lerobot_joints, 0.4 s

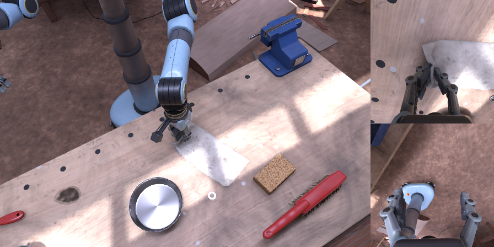R joints 29 0 86 0 -115 0, 515 -241 980, 0 0 -100, 0 -100 0, 104. L joints 28 25 63 20 -92 146, 510 464 890, 2 4 -100, 39 92 4, 5. Torso joints 585. Camera 880 651 1626, -49 -22 -85, -28 96 -9
{"right_j1.pos": 29.4, "right_j2.pos": 0.0, "right_j3.pos": 86.0, "right_j4.pos": -0.1, "right_j5.pos": -115.1, "right_j6.pos": 0.0, "right_grip.pos": 100, "left_j1.pos": 28.5, "left_j2.pos": 24.8, "left_j3.pos": 63.4, "left_j4.pos": 19.8, "left_j5.pos": -92.2, "left_j6.pos": 146.0, "left_grip.pos": 5, "t1.pos": 585.0}

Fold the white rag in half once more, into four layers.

{"right_j1.pos": 29.4, "right_j2.pos": 0.0, "right_j3.pos": 86.0, "right_j4.pos": 0.0, "right_j5.pos": -115.1, "right_j6.pos": 0.0, "right_grip.pos": 100, "left_j1.pos": 25.5, "left_j2.pos": 23.5, "left_j3.pos": 70.6, "left_j4.pos": 21.0, "left_j5.pos": -96.7, "left_j6.pos": 149.8, "left_grip.pos": 0, "t1.pos": 585.0}
